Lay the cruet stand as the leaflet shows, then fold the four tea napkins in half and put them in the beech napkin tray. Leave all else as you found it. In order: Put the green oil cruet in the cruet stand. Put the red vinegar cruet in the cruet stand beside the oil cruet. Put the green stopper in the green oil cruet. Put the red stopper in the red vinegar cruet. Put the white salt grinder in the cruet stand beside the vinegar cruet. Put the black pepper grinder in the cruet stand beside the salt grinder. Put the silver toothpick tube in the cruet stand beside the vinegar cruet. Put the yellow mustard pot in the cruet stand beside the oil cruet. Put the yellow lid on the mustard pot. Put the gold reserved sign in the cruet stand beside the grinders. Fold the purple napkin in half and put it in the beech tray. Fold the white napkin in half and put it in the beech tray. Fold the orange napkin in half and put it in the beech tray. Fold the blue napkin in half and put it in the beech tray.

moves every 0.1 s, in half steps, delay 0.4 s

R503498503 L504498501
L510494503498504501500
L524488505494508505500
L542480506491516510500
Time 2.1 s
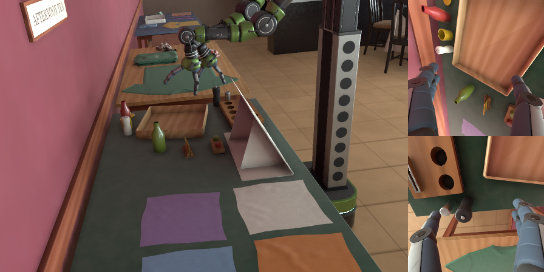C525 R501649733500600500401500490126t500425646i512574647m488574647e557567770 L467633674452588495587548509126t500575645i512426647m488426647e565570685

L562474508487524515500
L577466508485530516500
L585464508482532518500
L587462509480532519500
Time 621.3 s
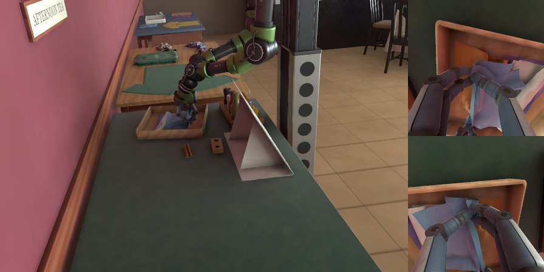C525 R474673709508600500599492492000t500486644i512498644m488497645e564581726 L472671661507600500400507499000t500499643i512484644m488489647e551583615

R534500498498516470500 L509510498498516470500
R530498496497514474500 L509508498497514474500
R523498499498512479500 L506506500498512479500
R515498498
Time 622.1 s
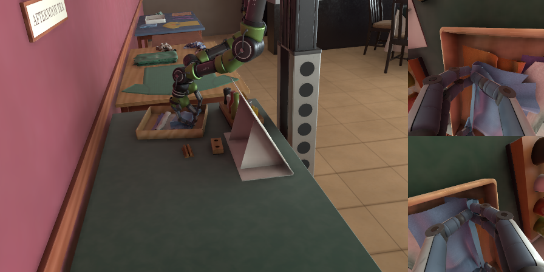C525 R483673708535594495591465479000t500486644i512498644m488497645e558582724 L474674661535594496407535512000t500499643i512484644m488489647e540581621

R502498501
hold
R500492500 L501492498499500502500
R498482499501500502500 L499482498499498504500
R494468498502498507500 L495468496500498508500
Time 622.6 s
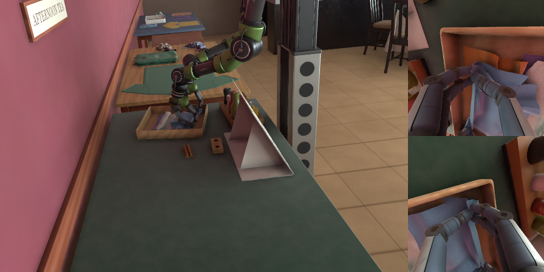C525 R484673708537593495590463478000t500486644i512498644m488497645e558582724 L475674661537593495408537513000t500499643i512484644m488489647e538581621

R490454497503498511500 L493454496500496513500
R487446496502496515500 L492446493502496515500
R482444497501496517500 L490442493502496515500
R478444496501494517500 L488442492502494515500
R476444495502494515500 L484442491502494515500
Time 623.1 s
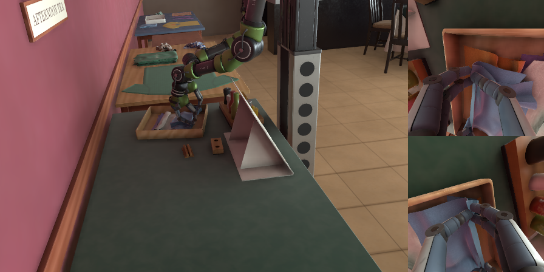C525 R483671708535593495591464479000t500486644i512498644m488497645e559582724 L474672661535594495407535512000t500499643i512484644m488489647e540581621

R473444494502494515500 L482442491501494517500
R471444493502494515500 L480442490501494517500
R469446493501492517500 L480444490501492517500
R469448493501492517500 L480446490502492515500
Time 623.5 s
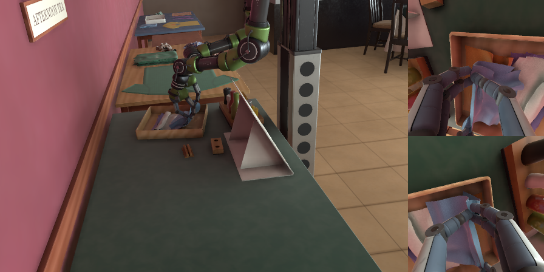C525 R481663707527596497594473480000t500486644i512498644m488497645e563581725 L472664661527596497404527510000t500499643i512484644m488489647e545582617

R467448492501492517500 L479446487500492515500
R467448490502494515500 L479446487500494515500
R464448487502494515500 L477446485499494516500
R465448485501494517500 L475446484499494516500
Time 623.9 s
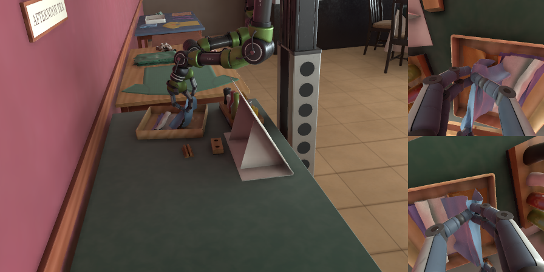C525 R475654706519598499597481484000t500486644i512498644m488497645e564581726 L468655659518598499402518507000t500499643i512484644m488489647e549583615

R465450483500494515500 L477448481499492516500
R466450482500494515500 L477450479500494513500
R470454474499494510500 L479454473499494510500
R472458469 L481458467
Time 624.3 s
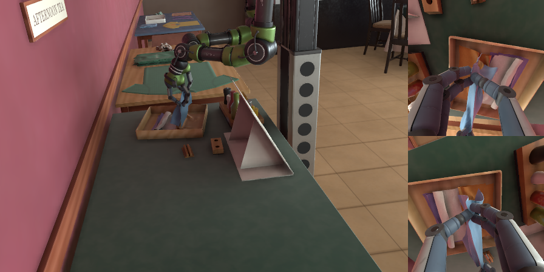C525 R470646705510599500599490488000t500486644i512498644m488497645e564581727 L464646657510599500401510503000t500499643i512484644m488489647e551583614

R479466467 L484466464499496502500
R484474468500498500500 L489474466
R491482474 L495484474
L498490485
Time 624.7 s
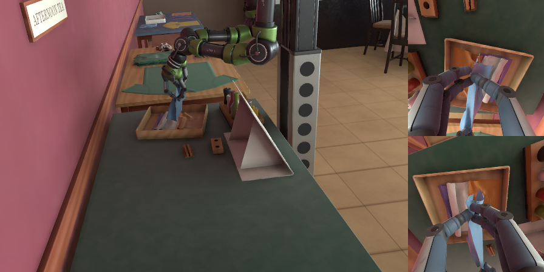C525 R464638702503600500600497491000t500486644i512498644m488497645e562581727 L460638654502600500400502500000t500499643i512484644m488489647e552583613

hold
hold
hold
hold
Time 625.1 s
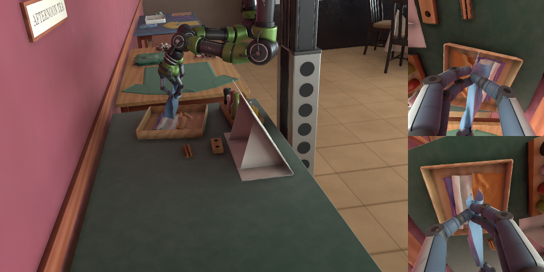C525 R460634697502600500600498493000t500486644i512498644m488497645e558582726 L458634649502600500400502498000t500499643i512484644m488490647e552583613

hold
R502500501
B500504500
B500511500
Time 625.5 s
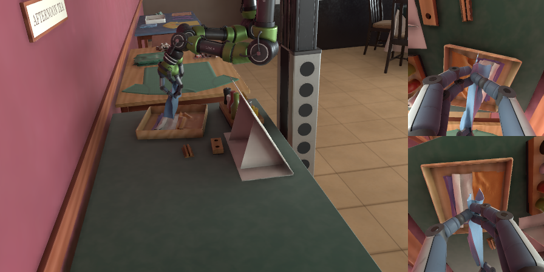C525 R460633696502600500600498493000t500486644i512498644m488497645e557582726 L458633648502600500400502498000t500499643i512484644m488490647e553583612

B500521500
B499530500
B499540500
B499548500
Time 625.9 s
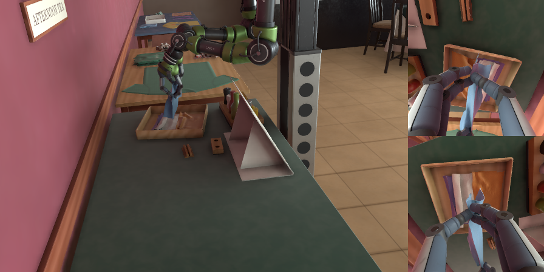C525 R460633695502600500600498493000t500486644i512498644m488497645e557582724 L458633648502600500400502498000t500499643i512484644m488490647e553583611

B500555499
B499560499
B499565499
B499568500
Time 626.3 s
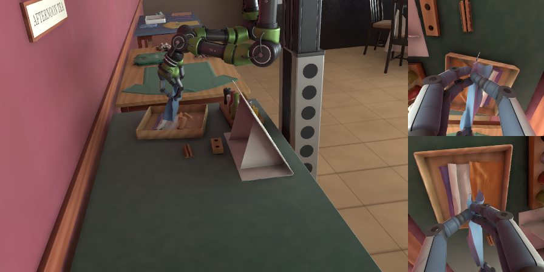C525 R462634685502600500600498493000t500486644i512498644m488497645e558582714 L459633637502600500400502498000t500499643i512484644m488489647e554583601

B499570500
B499571500
B499570499
B499567499
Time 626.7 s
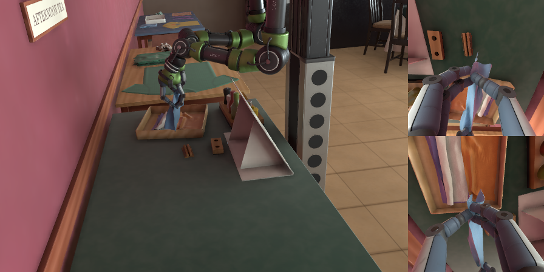C525 R464633661502600500600498493000t500486644i512498644m488497645e561582690 L461633613502600500400502498000t500499643i512484644m488489647e556583577

B499563500
B499559500
B499553500
B499545500
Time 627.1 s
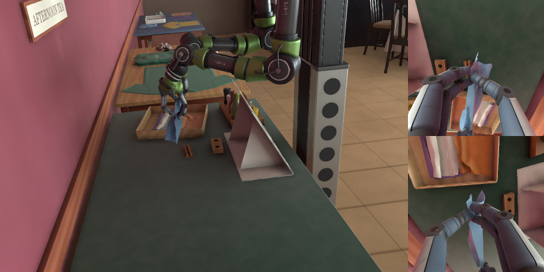C525 R467633632502600500600498493000t500486644i512498644m488497645e564582662 L465633584502600500400502498000t500499643i512484644m488489647e559583548

B499536500
B500527500
B500518500
hold
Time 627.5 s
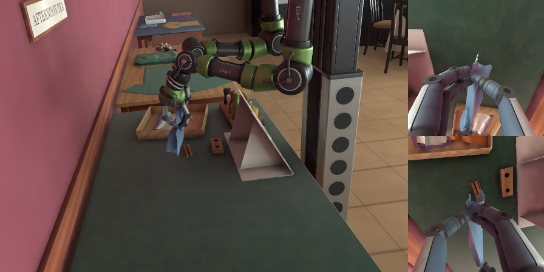C525 R470633607502600500600498493000t500486644i512498644m488497645e567582637 L467633560502600500400502498000t500499643i512484644m488489647e562583524

hold
hold
hold
hold
